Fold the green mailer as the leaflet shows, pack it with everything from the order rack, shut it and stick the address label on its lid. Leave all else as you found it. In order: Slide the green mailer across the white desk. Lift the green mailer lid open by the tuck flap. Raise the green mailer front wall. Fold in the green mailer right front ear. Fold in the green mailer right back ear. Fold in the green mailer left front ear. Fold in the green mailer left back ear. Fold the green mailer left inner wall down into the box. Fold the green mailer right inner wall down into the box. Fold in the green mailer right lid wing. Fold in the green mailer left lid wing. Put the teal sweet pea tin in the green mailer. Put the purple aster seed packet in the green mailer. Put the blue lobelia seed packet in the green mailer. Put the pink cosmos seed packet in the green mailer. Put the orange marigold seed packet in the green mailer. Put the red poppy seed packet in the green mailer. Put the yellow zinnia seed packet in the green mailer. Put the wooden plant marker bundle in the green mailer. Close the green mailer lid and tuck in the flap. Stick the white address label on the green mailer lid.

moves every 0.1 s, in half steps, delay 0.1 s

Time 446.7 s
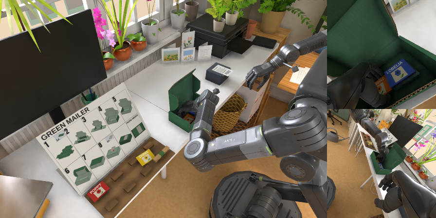C544 R615680476484599497403484485031t515524624i521570626m504570625r487571622l472572609e717606489 L528711454500600501574500433054t515489625i521420625m504421625r488421622l472424609e526663360

Lr500496500
Lt500499500i500499500
Lt500502500i500497500m500497500r500497500l500497500
L500496498l500497500
L500484498e492488503
L500466498
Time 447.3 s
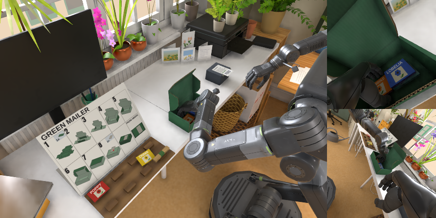C544 R614680476484599497403484485031t515524624i521570626m504570625r487571622l472572609e717606489 L528710454500600501574500433062t515492625i521415625m504415625r488415622l472412609e526662360

L499444496
L501426492
L510418476i500499500m500499500r500499500l500499500
L528424451
L526444423t500501500i500499500m500499500r500499500e480484451
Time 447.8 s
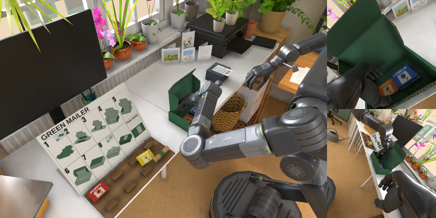C544 R614680477484599497403484485031t515524624i521570626m504570625r487571622l472572609e717606489 L529696451500600501574501433063t515492625i521415625m504414625r488414622l472411609e523658360

L500468405r500499500
L467486398498498498500
L447494399
L436494405500498498500
L430500406500498498500e491456386
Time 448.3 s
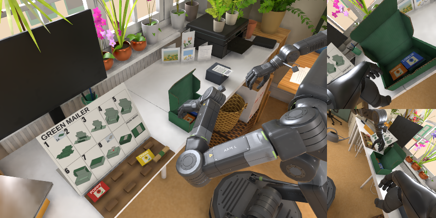C544 R614679476484599497403483485031t515524624i521570626m504570625r487571622l472572609e717606489 L524689428500600501575500434064t515493625i521414625m504414625r488413622l472411609e518653336

L424502409
L421502414
L417500416
L416498419
L414498419
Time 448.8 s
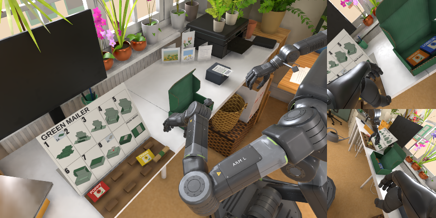C544 R614679476484599498403483485031t515524624i521570626m504570625r487571622l472572609e717606489 L505690407501600500575500434064t515493625i521414625m504414625r488413622l472411609e519640312

L414500421
L414502421
L412502423
L411504426
L407504428
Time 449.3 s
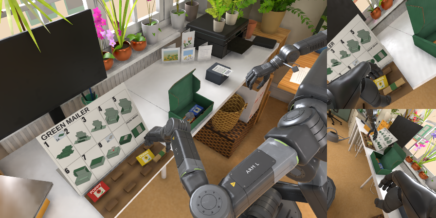C544 R614679476484599498403484485031t515524624i521570626m504570625r487571622l472572609e717606489 L485690389501600500575499434064t515493625i521414625m504414625r488413622l472411609e524629297

L405504431
L405504431
L408508432
L408508434
L406508436e493498509
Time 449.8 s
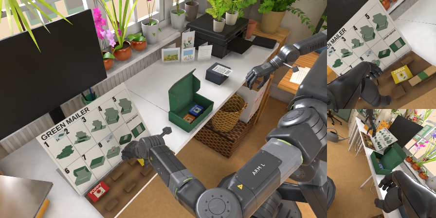C544 R614679476484599498403484485031t515524624i521570626m504570625r487571622l472572609e717606489 L465692374501600501575499434064t515493625i521414625m504414625r488413622l472411609e525625294

L404508437
L402508437
L403512439
L404518447498500502500
L406532459
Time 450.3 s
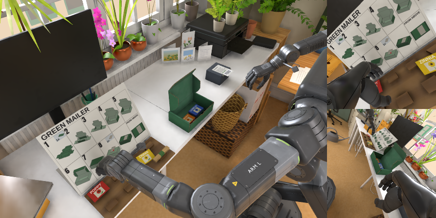C544 R614679476484599498403484485031t515524624i521570626m504570625r487571622l472572609e717605489 L440695358501600501576499434064t515493625i521414625m504414625r488413622l472411609e521629301

L425546474
L453554487
L479554495
L494548499
L500532498
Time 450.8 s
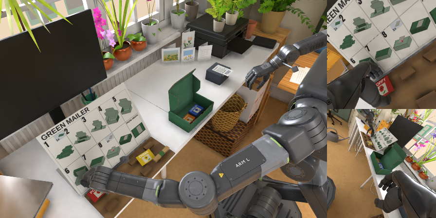C544 R614679476484599498403484485031t515524624i521570626m504570625r487571622l472572609e717605489 L429705354501600500575499434064t515493625i521414625m504414625r488413622l472411609e517637313

L502516500
hold
hold
hold
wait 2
L502496502t500496500i500506500m500505500r500505500l500506500
